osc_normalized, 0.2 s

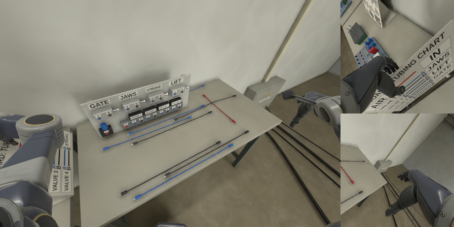R 511 -477 1225, 28 -20 -94, 77 -53 34, 96, tips 15 -12 123, 21 106 124, 4 106 125, -13 107 122, -28 104 102. L 381 707 1093, 18 -32 -93, 34 -87 37, 52, tips 15 -13 124, 21 -81 125, 4 -80 125, -13 -81 122, -28 -81 109. Base. Head 3 45. Camera 115 4 1593, 71 3 -71, 5 -100 0

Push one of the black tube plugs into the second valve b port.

[0.000, 0.000, 0.000, 0.000, 0.000, 0.000, -1.00, 0.000, 0.000, 0.000, 0.000, 0.000, 0.000, 0.000, 0.000, 0.000, 0.000, 0.000, 0.000, 0.000, 0.000, 0.000, 0.000, 0.000, 0.000, 0.000, 0.000, 0.000, -0.10, 0.000, 0.000, 0.000, 0.000, 0.000, 0.000, 0.000, 0.000, 0.000, 0.000, 0.000, 0.000, 0.000, 0.000, 0.000, 0.000, 0.000, 0.000, 0.000, 0.000]
